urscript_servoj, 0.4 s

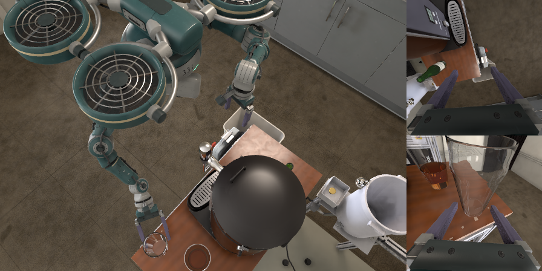R joints 11 53 -52 64 -43 -31 -51, 388 -482 33, 76 -42 -50, -48 -88 0, 80. L joints 91 6 -67 77 87 -111 152, 350 4 339, 0 -4 -100, -99 17 0, 80. Torso joints 626. Camera 595 -446 1215, -29 32 -90, 75 66 0
servoj([0.1878, 0.9302, -0.9045, 1.1188, -0.7544, -0.5412, -0.8898]) # right
rq_move(0) # right
servoj([1.5935, 0.0973, -1.1622, 1.3489, 1.5185, -1.9373, 2.6506]) # left
rq_move(0) # left
set_torso([0.626])

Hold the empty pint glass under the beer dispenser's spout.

servoj([0.3543, 0.7911, -0.8825, 0.7812, -0.9221, -0.3443, -0.8017]) # right
